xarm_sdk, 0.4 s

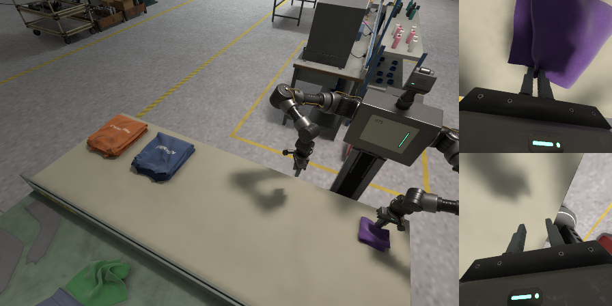R 417 -326 972, 0 0 -100, -83 -56 0, 40. L 394 166 843, 3 -10 -99, 25 -96 11, 10. Base. Camera 1361 -170 2016, -59 -38 -72, -55 83 2
right.set_servo_cartesian([417.2, -326.3, 972.2, -179.8, 0.0, -55.7])
right.set_gripper_position(312)
left.set_servo_cartesian([394.2, 166.3, 842.9, 173.9, -0.3, 14.7])
left.set_gripper_position(79)
base.move(0.0, 0.0, 0.0)

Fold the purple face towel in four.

right.set_servo_cartesian([417.7, -326.3, 971.7, -179.9, -0.1, -55.7])
left.set_servo_cartesian([395.8, 161.3, 841.3, 173.2, -0.2, 14.2])
left.set_gripper_position(49)
base.move(0.2, 0.0, 0.0)
